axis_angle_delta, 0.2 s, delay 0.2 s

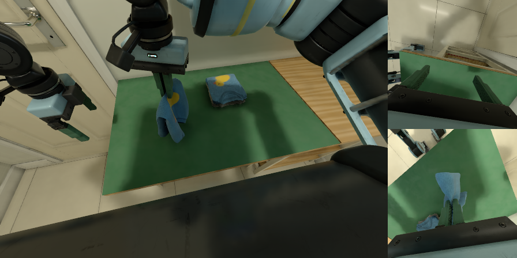R 474 2 195, 0 0 -100, 36 93 0, 5. L 494 252 112, 0 0 -100, 100 0 0, 104. Base. Camera 213 -14 428, 51 -11 -85, -20 -98 0

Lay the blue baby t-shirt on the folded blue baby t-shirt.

right position: -0.3 -4.9 0.3; rotation: -0.08 0.17 -0.98 15.3; gripper: 0.0
left position: -0.1 0.0 -0.1; rotation: 0.55 0.83 -0.03 0.1
base: 0.0 0.0 0.0
